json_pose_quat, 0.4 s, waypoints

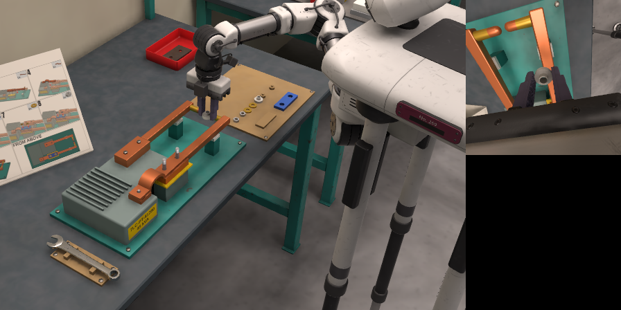R 618 127 1005, 0 0 -100, -98 -18 0, 27. Base. Camera -383 1175 2044, 51 -59 -63, -73 -68 5
{"arm": {"position": [0.618, 0.127, 1.005], "rotation": [0.001, 0.768, -0.641, 0.000], "gripper": 0.027}, "base": [0.000, 0.000, 0.000]}

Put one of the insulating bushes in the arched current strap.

{"arm": {"position": [0.583, 0.276, 1.005], "rotation": [-0.001, 0.768, -0.640, -0.002], "gripper": 0.000}}
